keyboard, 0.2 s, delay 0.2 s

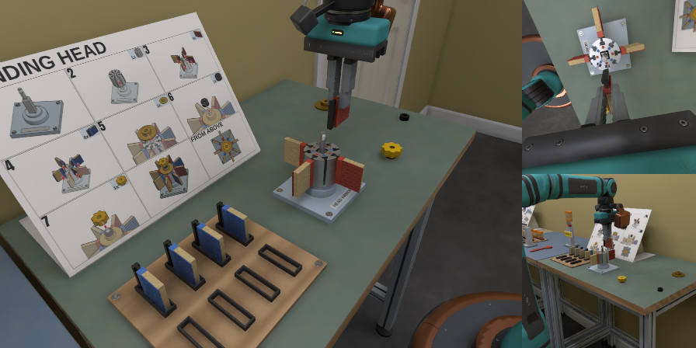R 115 240 528, 0 100 -1, -78 0 63, 10. Camera 408, -3 59 81, 100 4 0

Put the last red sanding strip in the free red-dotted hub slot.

> f1 x10
